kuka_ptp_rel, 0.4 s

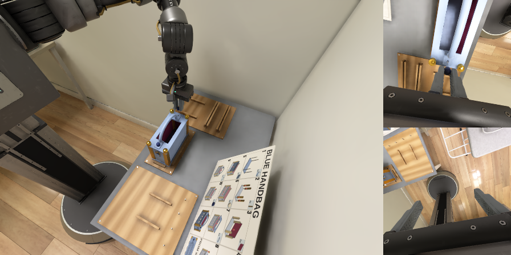R joints 136 27 -94 137 -69 39 -154, 336 -152 456, 0 0 -100, 0 -100 0, 110. L joints 106 70 -123 123 -72 -4 58, 380 447 189, 0 -1 -100, -99 -12 0, 14. Torso joints 800. Camera 676 56 735, -29 50 -82, 85 53 2

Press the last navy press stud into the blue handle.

R: PTP_REL {A1 0.05, A2 -0.42, A3 0.12, A4 -0.14, A5 0.08, A6 0.07, A7 0.31}
L: PTP_REL {A1 -1.26, A2 -0.09, A3 -0.17, A4 -0.46, A5 1.10, A6 -0.86, A7 -0.47}
L: GRIP(0.0)
